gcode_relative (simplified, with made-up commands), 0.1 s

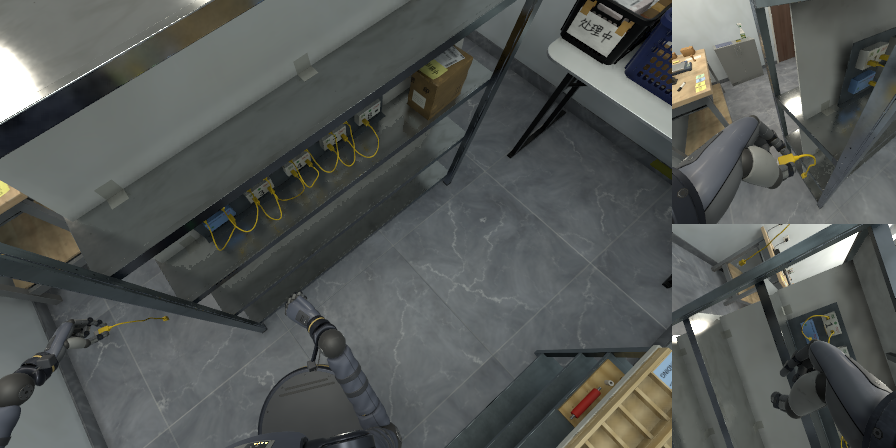R 452 -140 935, 55 -5 -83, 52 80 29, 14, tips 15 26 125, 15 67 125, 6 44 74, -10 40 66, -21 39 60. L 481 398 1082, 10 -45 -88, -98 -22 0, 3, tips 16 -34 125, 16 -59 125, 7 -45 63, -10 -43 56, -22 -42 51. Base. Camera 253 -298 2026, 37 -1 -93, -22 -97 -8

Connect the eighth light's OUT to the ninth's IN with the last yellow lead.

T1 G91 G1 X-0.9 Y-1.0 Z-2.4 A2.1 B1.8 C-2.2 S14.2
T2 G91 G1 X-14.2 Y-14.5 Z-10.3 A-0.4 B0.1 C-1.3 S0.0
